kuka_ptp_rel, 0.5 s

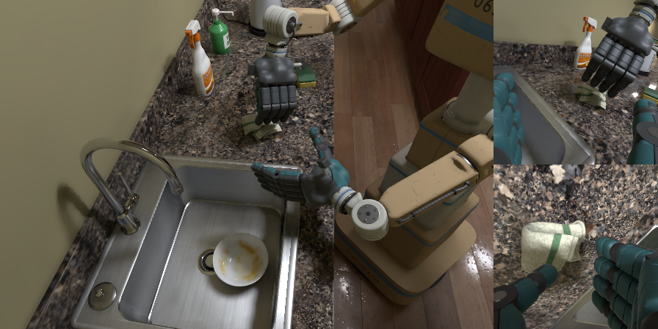R joints 12 37 105 -138 96 117, 512 -379 965, 28 9 -96, 20 97 15, 51, tips 0 -40 180, 43 37 183, 14 37 183, -14 37 183, -43 37 183. L joints 48 -4 24 92 -74 -7, 593 -168 990, -1 -99 -11, -97 -2 23, 156, tips 0 97 180, 43 -93 183, 14 -93 183, -14 -93 183, -43 -93 183. Torso joints 640. Camera 974 258 1650, -32 -56 -77, -81 58 -8

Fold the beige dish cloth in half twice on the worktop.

R: PTP_REL {A1 0.01, A2 1.77, A3 -1.27, A4 2.28, A5 -0.76, A6 -0.34}
R: GRIP(50.9)
L: PTP_REL {A1 -0.45, A2 -0.03, A3 0.90, A4 -0.31, A5 -0.01, A6 0.49}
